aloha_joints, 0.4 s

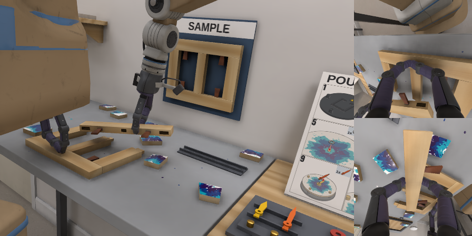R joints 96 24 -110 94 -63 6 -23, 405 -164 894, 0 16 -99, -100 -6 -1, 29, tips 0 -22 145, 0 24 146. L joints 83 8 -110 98 -47 0 65, 282 -12 849, -16 -40 -90, 34 84 -43, 0, tips 0 0 142, 0 -8 146. Torso joints 532. Base. Camera -248 -392 1125, 94 19 -28, 22 -97 10
[1.450, 0.147, -1.913, 1.717, -0.821, -0.008, 1.139, 0.00, 0.000, 0.000, 0.142, 0.000, -0.008, 0.146, 1.667, 0.421, -1.923, 1.636, -1.096, 0.112, -0.409, 0.23, 0.000, -0.022, 0.145, 0.000, 0.024, 0.146, 0.532, 0.000, 0.000, 0.000]

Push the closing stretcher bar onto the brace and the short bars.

[1.435, 0.133, -1.924, 1.698, -0.817, -0.018, 1.133, 0.00, 0.000, -0.024, 0.127, 0.000, 0.035, 0.114, 1.583, 0.289, -1.845, 1.439, -1.088, 0.038, -0.052, 0.11, 0.000, 0.010, 0.130, 0.000, -0.021, 0.120, 0.531, 0.000, 0.000, 0.001]
